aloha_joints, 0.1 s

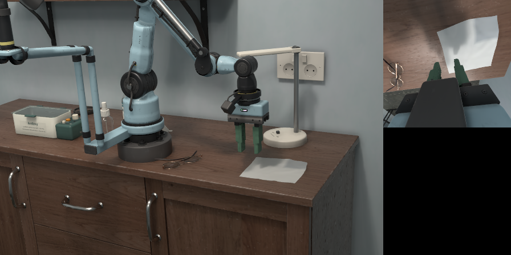R joints -2 12 137 0 89 -90, 325 9 877, 2 0 -100, 100 3 2, 35. Camera 857 -1199 1376, -48 82 -31, 87 48 -6
[-0.028, 0.208, 2.396, -0.002, 1.552, -1.569, 0.37]

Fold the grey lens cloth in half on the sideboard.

[-0.032, 0.216, 2.405, 0.001, 1.551, -1.584, 0.37]
